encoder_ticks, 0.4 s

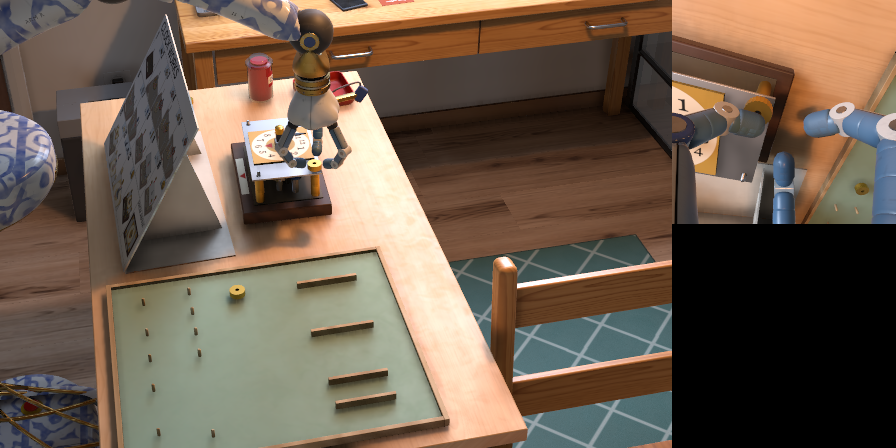R joints -3 61 -17 56 16 64 93, 675 -50 114, 0 0 -100, -27 -96 0, 34, tips 0 -25 133, 22 13 133, -22 13 133. Torso joints 582. Base. Camera 420 -1661 1183, 14 79 -59, 98 -19 -2
2013,2745,1857,2690,2232,2777,3109,34,0,-25,133,22,13,133,-22,13,133,582,0,0,2048

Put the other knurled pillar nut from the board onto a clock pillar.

2145,2710,1938,2750,2156,2736,2638,35,0,-25,133,23,12,132,-22,13,132,582,0,0,2048
